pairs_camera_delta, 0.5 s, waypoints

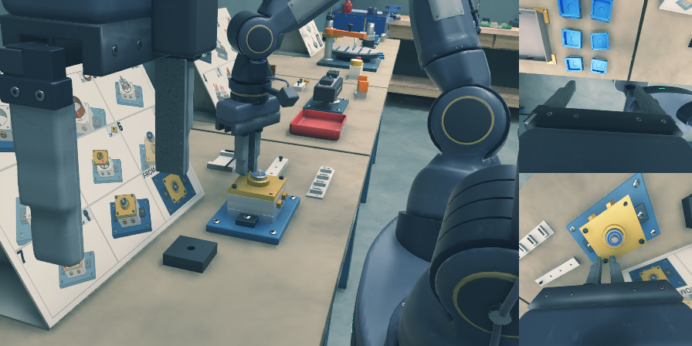R -22 -12 921, -5 91 40, -67 27 -69, 14. L -73 8 291, -7 93 36, 27 -33 90, 110. Base. Camera 402, 7 -93 -36

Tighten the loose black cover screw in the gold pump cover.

R: position x=+0 y=+0 z=+0 rotation rx=+1.7 ry=-26.2 rz=-10.1 grip=-12 | L: position x=+0 y=+0 z=+0 rotation rx=+0.0 ry=+0.0 rz=+0.1 | base forward=+0 left=+0 turn_left=+0.0
